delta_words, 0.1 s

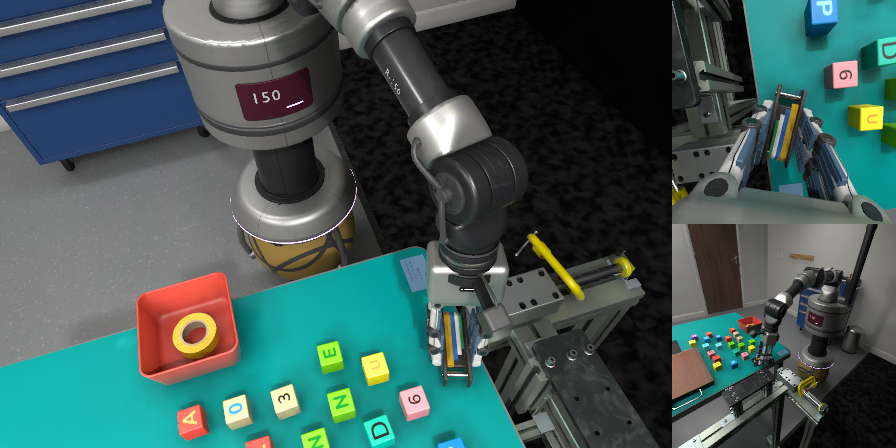R 106 625 277, -1 97 -23, -100 0 6, 35. Camera 1405, -7 79 61, 100 8 0

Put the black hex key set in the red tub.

R left 1 up 16 tipaway 0 close 11
